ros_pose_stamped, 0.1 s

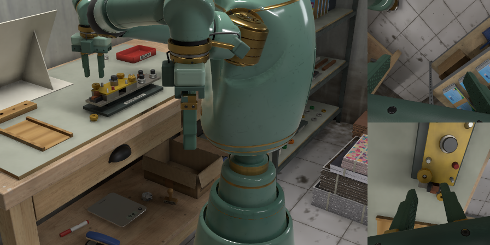R 482 -75 136, 0 1 -100, -98 18 0, 35. L 184 578 276, 0 0 -100, 0 100 0, 110. Base. Camera 181 1317 638, 2 -90 -43, -100 -1 -1
right_pose: {position: {x: 0.4822, y: -0.0745, z: 0.1363}, orientation: {x: -0.641, y: 0.768, z: 0.001, w: 0.003}}
right_gripper: {position: 0.0353}
left_pose: {position: {x: 0.1843, y: 0.5777, z: 0.2760}, orientation: {x: 0.000, y: -1.000, z: 0.000, w: 0.000}}
left_gripper: {position: 0.1100}
base: {forward: 0.0000, left: 0.0000, turn_left: 0.000}

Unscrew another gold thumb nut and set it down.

right_pose: {position: {x: 0.4836, y: -0.0869, z: 0.1308}, orientation: {x: -0.471, y: 0.882, z: 0.001, w: 0.002}}
left_pose: {position: {x: 0.1843, y: 0.5775, z: 0.2760}, orientation: {x: 0.000, y: -1.000, z: 0.000, w: 0.000}}
base: {forward: 0.0001, left: 0.0000, turn_left: 0.000}
